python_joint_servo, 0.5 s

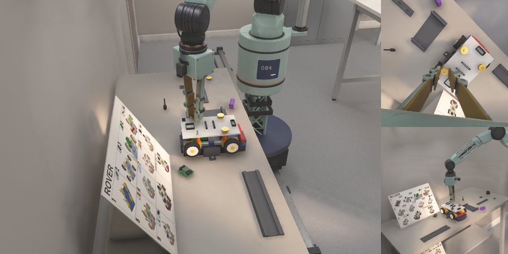R joints 32 47 77 0 56 -156, 815 -483 125, 0 0 -100, 82 57 0, 30. Torso joints 104. Base. Camera 1847 -574 798, -81 6 -58, 9 100 -3
arm.servo_j([0.551, 0.822, 1.346, 0.000, 0.973, -2.723])
arm.gripper.move(0.030)
torso.move(0.104)
base.move(0.000, 0.000, 0.000)

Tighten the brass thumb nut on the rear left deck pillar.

arm.servo_j([0.551, 0.823, 1.345, -0.001, 0.973, -2.843])
arm.gripper.move(0.010)
